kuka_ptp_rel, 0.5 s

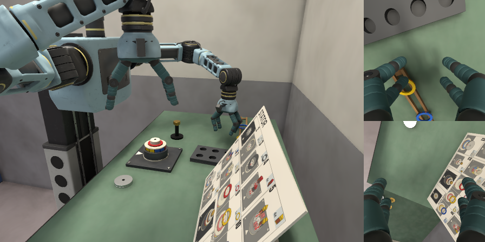R joints 109 78 -75 123 113 -115 23, 341 -304 321, 0 0 -100, 88 47 0, 112, tips 19 -66 131, 19 66 131, -19 66 131, -19 -66 131. L joints 93 41 -106 93 93 -76 29, 500 177 75, -2 -1 -100, -92 38 1, 54, tips 19 35 131, 19 -35 131, -19 -35 131, -19 35 131. Torso joints 729. Base. Camera 538 -751 451, -22 91 -35, 97 24 0

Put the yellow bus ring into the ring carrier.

R: PTP_REL {A1 0.06, A2 0.10, A3 0.05, A4 0.15, A5 0.10, A6 -0.02, A7 0.08}
L: PTP_REL {A1 -4.67, A2 -5.28, A3 1.86, A4 -19.35, A5 1.45, A6 0.76, A7 0.14}
L: GRIP(54.2)
